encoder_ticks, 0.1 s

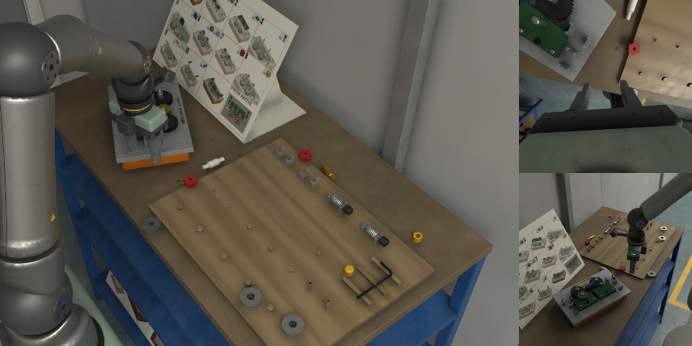R joints -32 13 6 118 -2 49 20, 374 252 115, 0 0 -100, 31 -95 0, 54. Torso joints 510. Base. Camera -39 -680 1040, 43 56 -71, 80 -60 0
1687,2192,2114,3390,2029,2608,2279,54,510,0,0,2048

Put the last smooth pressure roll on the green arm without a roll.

1710,2138,2099,3488,2036,2570,2283,54,510,0,0,2048
